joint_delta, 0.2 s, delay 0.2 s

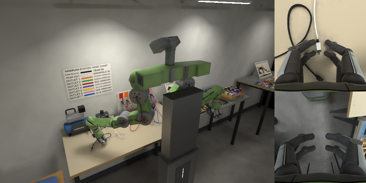R joints 102 -41 86 73 108 161 11, 16 -512 195, 0 0 -100, 100 -8 0, 25, tips 18 -21 131, 18 21 130, -18 21 131, -18 -21 131. L joints 43 -15 74 23 52 -110 6, 404 403 21, 8 -30 -95, -97 -24 0, 23, tips 18 20 147, 18 -19 147, -18 -20 146, -18 19 146. Torso joints 832. Base. Camera -776 668 982, 81 -43 -39, -48 -88 -3

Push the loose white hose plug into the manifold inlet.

R500500500500500500500499t500500500i500501500m500500500r500499500 L501490517501507488508501t500500500i500499500m500495500r500505501 B500500500
